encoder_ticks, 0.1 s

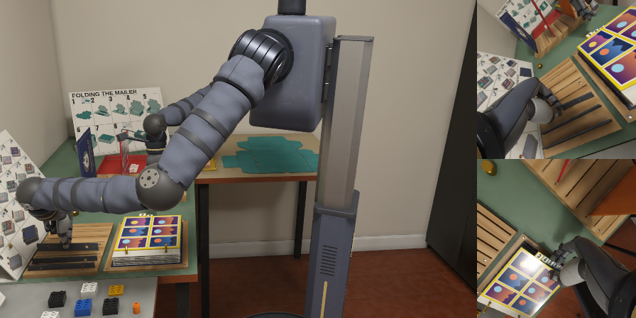R joints 58 11 -90 83 67 -73 133, 426 91 86, -36 65 -67, 33 -58 -74, 17, tips 15 31 125, 24 63 126, 6 63 126, -10 41 61, -21 39 56. L joints 25 39 -22 64 80 -68 -73, 534 346 50, -2 -1 -100, -46 89 0, 0, tips 15 -40 124, 17 -53 125, 6 -43 71, -10 -40 63, -21 -39 57. Torso joints 810. Base. Camera -174 1056 631, 30 -89 -35, -94 -33 2
2705,2176,1029,2988,2814,1221,3558,17,15,31,125,24,63,126,6,63,126,-10,41,61,-21,39,56,2334,2497,1796,2780,2963,1271,1222,0,15,-40,124,17,-53,125,6,-43,71,-10,-40,63,-21,-39,57,810,0,0,2048

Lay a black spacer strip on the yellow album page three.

2737,2219,1062,3049,2840,1176,3583,17,15,31,125,24,64,125,6,63,126,-10,41,62,-21,38,58,2319,2521,1819,2820,2973,1241,1424,0,16,-47,122,18,-44,122,6,-43,69,-10,-40,61,-20,-40,55,810,0,0,2048
